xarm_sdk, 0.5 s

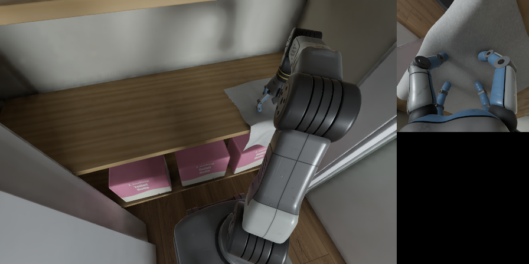R 366 -244 863, 1 0 -100, 100 0 1, 75, tips 0 -43 123, 45 0 123, 0 45 123, -45 0 123. Camera 10 128 1338, 55 -16 -82, -28 -96 0
arm.set_servo_cartesian([366.0, -243.7, 862.8, 179.2, 0.1, 90.2])
arm.set_gripper_position(502)
arm.move_thumb(0.0, -42.9, 122.9)
arm.move_index(44.6, 0.0, 122.8)
arm.move_middle(0.0, 45.0, 123.3)
arm.move_ring(-44.8, 0.0, 122.9)

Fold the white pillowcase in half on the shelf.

arm.set_servo_cartesian([361.0, -244.5, 858.9, 179.4, 0.3, 90.3])
arm.set_gripper_position(513)
arm.move_thumb(0.0, -44.9, 123.3)
arm.move_index(44.9, 0.0, 123.2)
arm.move_middle(0.0, 44.8, 123.6)
arm.move_ring(-45.2, 0.0, 123.6)
